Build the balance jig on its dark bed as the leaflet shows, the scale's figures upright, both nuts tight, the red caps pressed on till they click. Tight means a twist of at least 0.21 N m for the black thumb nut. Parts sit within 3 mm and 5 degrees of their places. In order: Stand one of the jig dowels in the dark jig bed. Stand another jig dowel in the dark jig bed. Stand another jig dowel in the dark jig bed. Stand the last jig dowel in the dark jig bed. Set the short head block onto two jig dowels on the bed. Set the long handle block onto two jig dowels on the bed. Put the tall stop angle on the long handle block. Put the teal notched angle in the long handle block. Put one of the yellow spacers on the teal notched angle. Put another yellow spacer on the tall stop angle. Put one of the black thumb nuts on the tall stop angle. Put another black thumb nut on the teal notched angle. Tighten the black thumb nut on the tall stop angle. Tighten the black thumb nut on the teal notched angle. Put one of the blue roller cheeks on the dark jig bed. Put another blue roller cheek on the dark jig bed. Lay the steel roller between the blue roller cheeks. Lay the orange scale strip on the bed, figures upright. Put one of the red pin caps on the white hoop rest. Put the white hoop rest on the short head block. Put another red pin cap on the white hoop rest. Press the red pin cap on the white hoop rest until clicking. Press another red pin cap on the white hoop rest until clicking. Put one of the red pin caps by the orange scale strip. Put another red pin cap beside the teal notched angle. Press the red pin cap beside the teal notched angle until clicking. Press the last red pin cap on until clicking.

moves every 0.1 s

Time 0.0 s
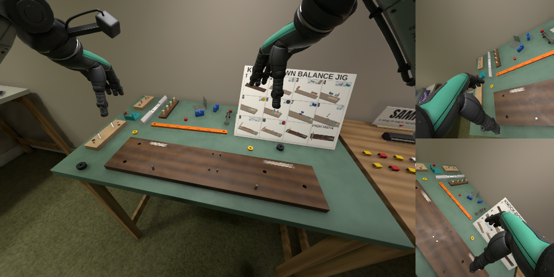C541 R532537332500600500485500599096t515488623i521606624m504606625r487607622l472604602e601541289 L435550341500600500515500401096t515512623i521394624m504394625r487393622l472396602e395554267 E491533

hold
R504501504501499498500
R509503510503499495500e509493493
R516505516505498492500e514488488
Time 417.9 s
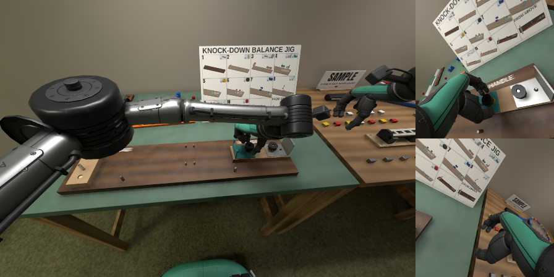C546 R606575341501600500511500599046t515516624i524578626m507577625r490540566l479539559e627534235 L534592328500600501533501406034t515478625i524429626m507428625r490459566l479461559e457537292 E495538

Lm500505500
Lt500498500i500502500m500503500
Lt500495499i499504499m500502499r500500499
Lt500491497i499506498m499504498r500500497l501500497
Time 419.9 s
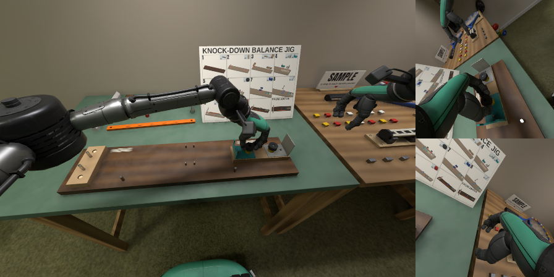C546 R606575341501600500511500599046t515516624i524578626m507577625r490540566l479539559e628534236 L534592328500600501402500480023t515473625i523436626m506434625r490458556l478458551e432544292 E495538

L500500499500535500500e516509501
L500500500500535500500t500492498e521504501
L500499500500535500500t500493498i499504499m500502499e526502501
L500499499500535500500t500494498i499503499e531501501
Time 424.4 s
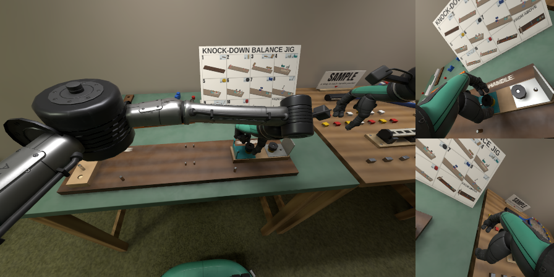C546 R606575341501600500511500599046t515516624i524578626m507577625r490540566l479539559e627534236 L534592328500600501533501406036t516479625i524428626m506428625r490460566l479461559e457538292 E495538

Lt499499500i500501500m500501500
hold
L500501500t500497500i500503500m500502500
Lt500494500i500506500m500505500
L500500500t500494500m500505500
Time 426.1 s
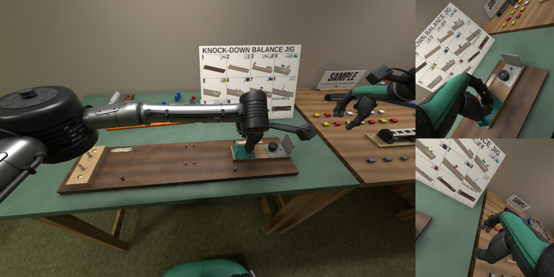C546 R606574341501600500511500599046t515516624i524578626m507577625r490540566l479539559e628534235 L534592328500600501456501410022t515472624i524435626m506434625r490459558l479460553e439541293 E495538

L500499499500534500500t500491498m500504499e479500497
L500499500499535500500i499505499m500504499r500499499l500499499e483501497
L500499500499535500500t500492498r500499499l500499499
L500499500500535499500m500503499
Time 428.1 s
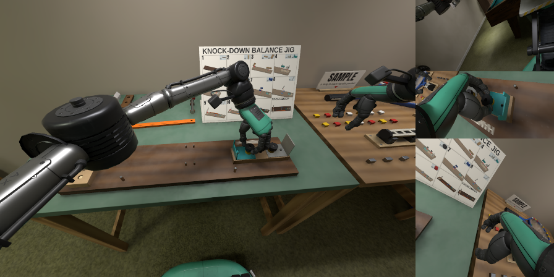C546 R606575341501600500511500599046t515516624i524578626m507577625r490540566l479539559e627534236 L534593328500600500425500566023t515473625i524435626m507434625r490457557l478458551e456544292 E495538

Lt500498500i500501500
Lt500500499i501500500m500500499r500499499l499500499
Lt500501500i500499500m500499500
Lt500502500i500498500m500498500
Lt500502500i500497500m500497500
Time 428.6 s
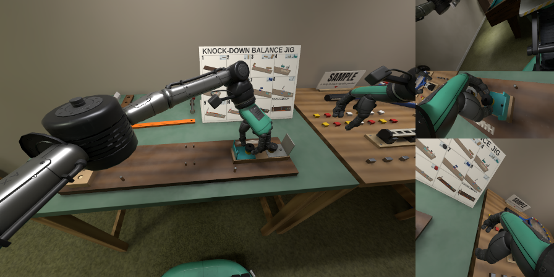C546 R606575341501600500511500599046t515516624i524578626m507577625r490540566l479539559e627534236 L534593328500600501425500566027t515475625i524433626m506432625r490457556l477458551e456544292 E495538

Lt500504500i500495500m500495500r500500501l501500501
Lt500504500i500494500r500500503l501501504
Li499496500m500498500r500502506l501501503
Lr500501503l501502505
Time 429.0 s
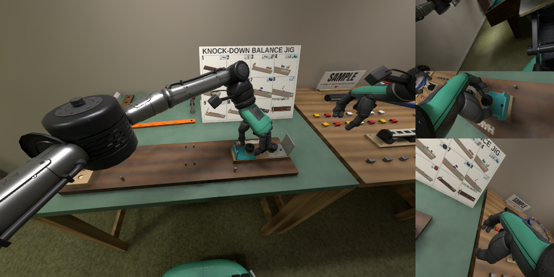C546 R606575341501600500511500599046t515516624i524578626m507577625r490540566l479539559e627534236 L534593328500600501425500566036t515478625i524427626m507428625r490458560l478459554e456544292 E495538

Lr500502505l500500503
L500500500500490500500r500501504l500500503
L500500500500478500500r500502503l500500503
L499499501500467500500r499500502l500500502
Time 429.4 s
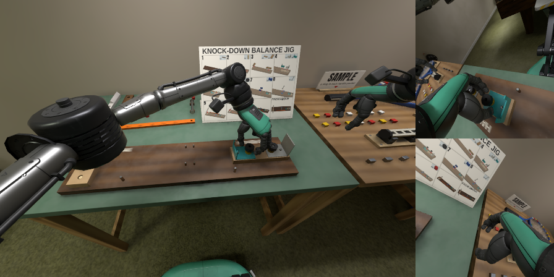C546 R606575341501600500511500599046t515516624i524578626m507577625r490540566l479539559e627534236 L534593328500600501413499549036t515479625i523427626m507428625r490460564l478460558e450544292 E495538

L499499500500461500500r500500502l501501502e459493501
L500499500500458499500e462486500
L501499499500457499500r500500501e469480499
L500500499500458499500e478475498
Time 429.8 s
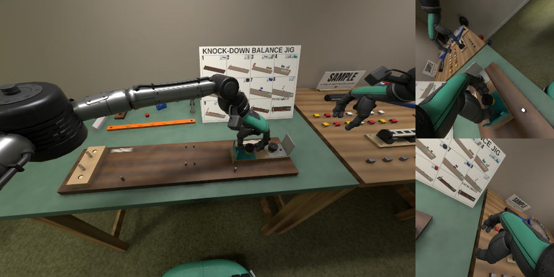C546 R606575341501600500511500599046t515516624i524578626m507577625r490540566l479539559e628534236 L534593328499600500401499490036t515479625i523427626m507428625r490460566l479461559e435539292 E495538

L500499500500459499500
L500499500500459499500e496480499
L500500499500458500500e503489500
L501500500500456500500e511491501
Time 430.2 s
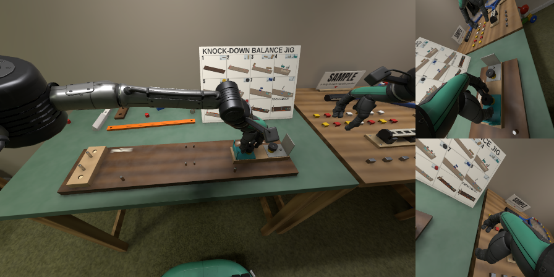C545 R606575341501600500511500599046t515516624i524578626m507577625r490540566l479539559e628535236 L534593328500600500424500435036t515479625i523427626m507428625r490460566l479461559e432531292 E495538

R500499500 L501499501500456500500e519490501
L501500500500457500500e525493502
L500499500500457500500e530495501
L500500501500456501500e534505501
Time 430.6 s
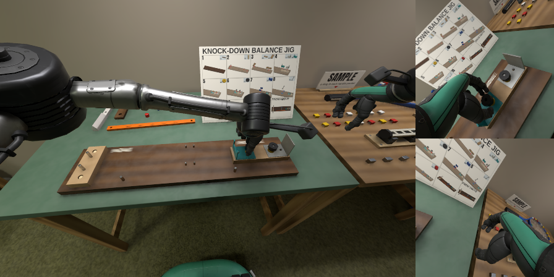C545 R606575341501600500511500599046t515516624i524578626m507577625r490540566l479539559e627535236 L534593328501600500476500403036t515479625i523427626m507428625r490460566l479461559e442529293 E495538

L500498501500456501500e535522501
L500501499500460501500e532537500
L499501499500466501500e530530497
L499500499500477501500
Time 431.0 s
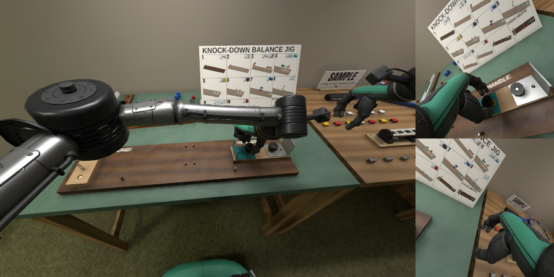C546 R606575341501600500511500599046t515516624i524578626m507577625r490540566l479539559e627535235 L534592328501600501529501404036t515479625i523427626m507428625r490460566l479461559e454539292 E495538

hold
hold
L499501500499499500500t500499500i500501500m500501500
hold
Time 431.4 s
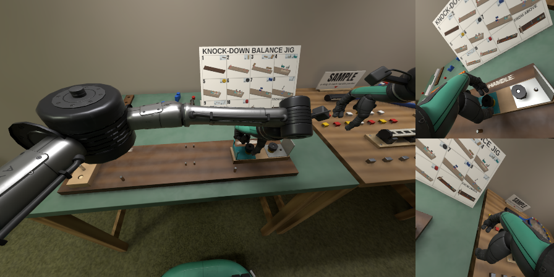C546 R606575341501600500511500599046t515516624i524578626m507577625r490540566l479539559e628534236 L534593329500600500534500406035t515479625i523428626m507428625r490460566l479461559e457540292 E495538

hold
Lt500498500i500502500m500501500
Lt500494500i500506500m500505500
Li500506500
Lt500499500i500505500m500505500
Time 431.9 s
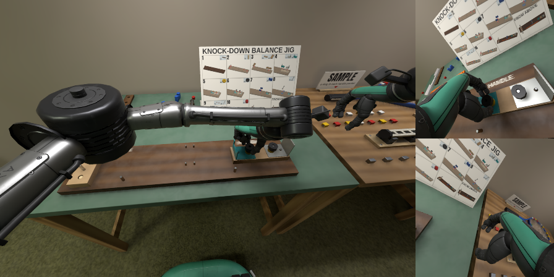C546 R606575341501600500511500599046t515516624i524578626m507577625r490540566l479539559e627534236 L534593328500600500534500406027t515475625i523433626m506432625r490460566l479461559e457540292 E495538

L500500500t500496499i500502499m500500499
Lt501491498i500503499m500501499r500500498l500500498
Lt501485496i499505498m500503498r500500497
L500499500500507500500t502484495i499507498m499505498l501500497
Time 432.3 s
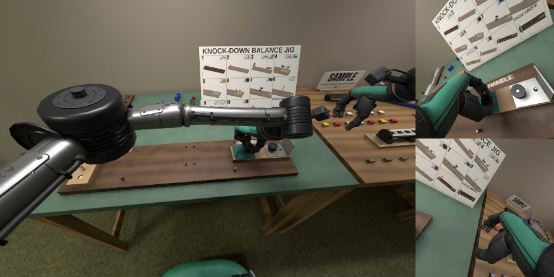C546 R606575341501600500511500599046t515516624i524578626m507577625r490540566l479539559e627534236 L534593328500600500534500406023t515472624i524434625m506434624r490460564l479461558e457540292 E495538

L500499500500517500500t502484495i499509497m499506498r500500497
L500499500500526500500t502484495i499511497m500508497r500500497l501499498
L500499500500531500500t501484495l500500498e471506502
L500499500500534500500t501483495m500508498r500500497l500500498e469510501
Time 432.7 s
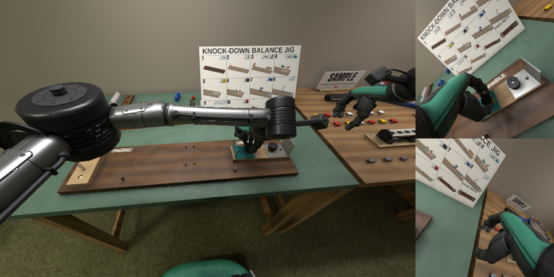C546 R606575341501600500511500599046t515516624i524578626m507577625r490540566l479539559e628534236 L534593328500600500501500400021t516471624i524435625m506435624r490460561l479460555e448540293 E495538

L500499499500535500500m500507498l500500498
L500499499500535500500t500484495r500499497l500499498
L500499500500534499500t500485496i498509498m500506498l500499498
L500499500500534499500t500486496i498508498r500499498l500499498
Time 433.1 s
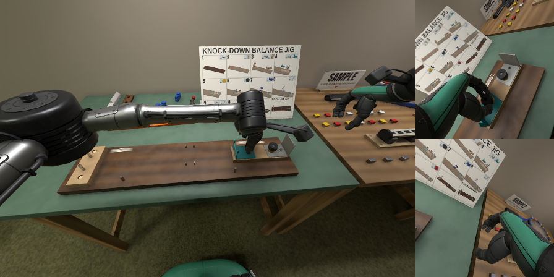C546 R606575341501600500511500599046t515516624i524578626m507577625r490540566l479539559e628534235 L534593328500600500452500412021t515472624i524435625m506435624r490459558l479460553e437543292 E495538

L500499499500535500500t500487497i499507498m500505498r500499498e482500498
L500500499500535500500t500488497l500499499e487500498
L500499500500534500500t500489497i499506498m500504498r499499499l500499499
L500499500500534500500m500503499r499499499
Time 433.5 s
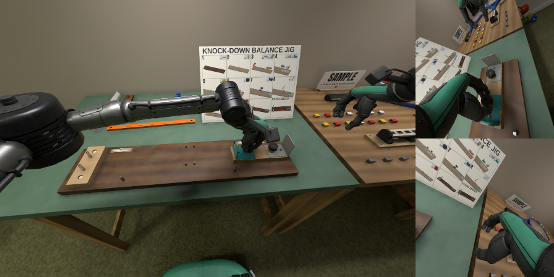C546 R606575341501600500511500599046t515516624i524578626m507577625r490540566l479539559e628534235 L534593328499600501415500447022t515472624i524435625m506435624r490458556l478459551e432543292 E495538

L500499500500535500500t501490498r499498499
L500500499500535500500m500504499
L500500499500535500500t501489497r500499500e513506501
L500499499500535500500e519504502
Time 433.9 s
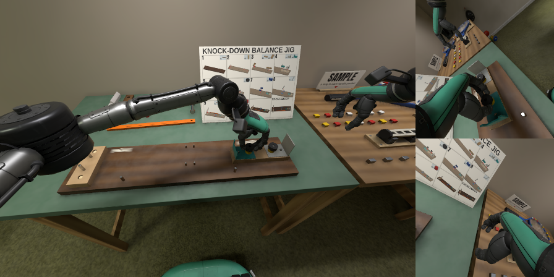C546 R606575341501600500511500599046t515516624i524578626m507577625r490540566l479539559e628534236 L534593328500600501401500488022t515472624i523435625m506435624r490457556l478458551e435547292 E495538

L500499499500535500500e525504501
L500500499500535500500e530503501
L500500499500535500500e534494501
L500500499500532500500e534487501
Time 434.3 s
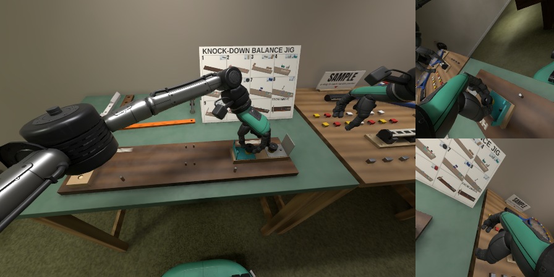C546 R606575341501600500511500599046t515516624i524578626m507577625r490540566l479539559e628534236 L534593328500600500410500544022t516472624i523435625m506435624r490457556l478458551e447547292 E495538

L500499500500527500500t499488497e533488498
L500499500500518500500e524494498
hold
hold
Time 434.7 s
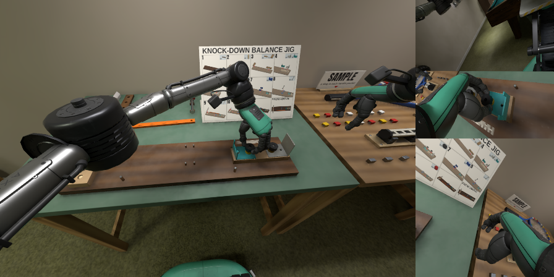C546 R606575341501600500511500599046t515516624i524578626m507577625r490540566l479539559e627534236 L534593328501600500425501566022t515472624i523435625m506435624r490457556l478458551e456544292 E495538

hold
hold
Lt500489497
Lt500495499i500503499m500502499
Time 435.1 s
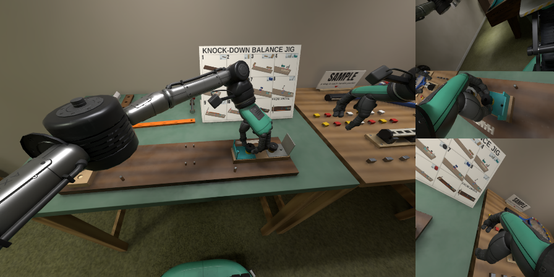C546 R606575341501600500511500599046t515516624i524578626m507577625r490540566l479539559e627534235 L534593328500600500425500566022t515472624i523435625m506435625r490457556l478458551e456544292 E495538

Lt500501500i500499500m500499500
hold
Lt500502500i500498500m500498500
Lt500502500i500498500m500497500
Lt500504500i500496500m500496500
hold
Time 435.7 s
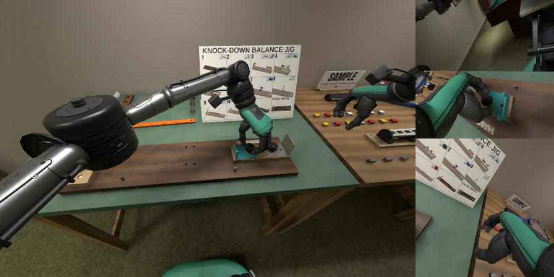C546 R606575341501600500511500599046t515516624i524578626m507577625r490540566l479539559e628534235 L534593328500600500425500566031t515476624i524431625m506430625r490457556l478458551e456544292 E495538

Li500497500m500497500r500500503l500501501
Li500498500r500502506l501502505
Lt500501500r500501504l500502504
L499500500500492500500r500502505l501501506
